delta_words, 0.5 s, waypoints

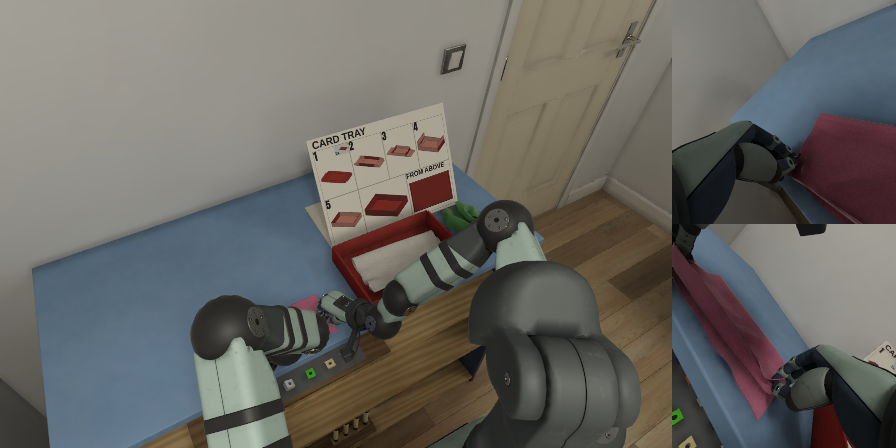R -20 884 574, -22 95 22, -67 -31 67, 0, tips 13 39 101, 18 47 104, 4 50 104, -11 46 102. L -202 885 449, -8 97 25, 98 3 18, 0, tips 14 -39 103, 18 -43 105, 3 -43 104, -11 -39 102. Base. Camera 911, 0 71 71, 100 0 0

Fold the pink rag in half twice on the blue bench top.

R left 6 up 27 away 12 tipnear 3 tipright 3t501507497i499493497m500499499r500501500 L left 9 up 30 away 16 tipnear 3 cw 1t501485493i498512495m500502499r500500500 B500500500
